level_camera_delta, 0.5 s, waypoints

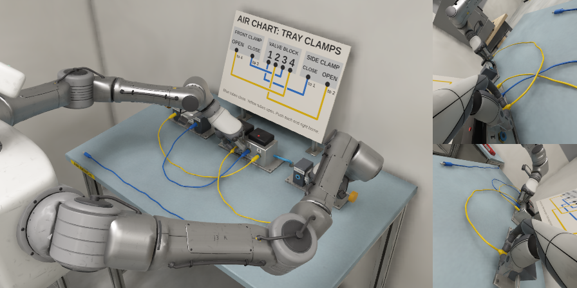R 268 978 1013, 14 98 14, -70 -1 72, 0, tips 18 41 122, 20 61 123, 7 48 68, -11 46 60. L 22 978 1239, 19 96 22, -78 1 62, 0, tips 18 -43 123, 19 -64 123, 7 -49 67, -11 -47 60. Base. Camera 1021, -2 61 79, 100 3 0

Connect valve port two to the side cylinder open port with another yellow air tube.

R504498508502504498500t503524488i503478486m500500500r500500500 L505498507505502496500t504475486i505523486m500500500r500500500 B500499500
